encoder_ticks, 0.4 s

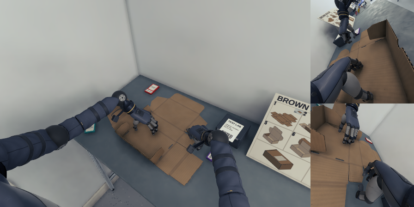R joints 42 26 -48 66 71 -46 -36, 633 -127 873, 9 11 -99, 63 77 14, 14, tips 17 27 107, 18 67 107, 6 44 74, -9 40 66, -21 39 59. L joints 43 17 -35 55 69 -72 -69, 604 121 866, 1 -1 -100, -18 98 -1, 83, tips 16 4 124, 22 -93 126, 5 -95 125, -13 -97 121, -27 -96 107. Torso joints 805. Base. Camera 112 -276 1655, 61 39 -69, 47 -88 -9
2523,2346,1505,2801,2852,1527,1635,14,17,27,107,18,67,107,6,44,74,-9,40,66,-21,39,59,2542,2236,1649,2674,2834,1233,1261,83,16,4,124,22,-93,126,5,-95,125,-13,-97,121,-27,-96,107,805,0,0,2048

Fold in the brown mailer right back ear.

2524,2305,1507,2716,2875,1551,1568,14,17,26,107,18,67,107,6,44,74,-9,40,67,-21,39,59,2541,2225,1647,2629,2833,1246,1233,82,15,1,125,21,-95,126,4,-96,125,-13,-96,121,-27,-97,107,804,0,0,2048
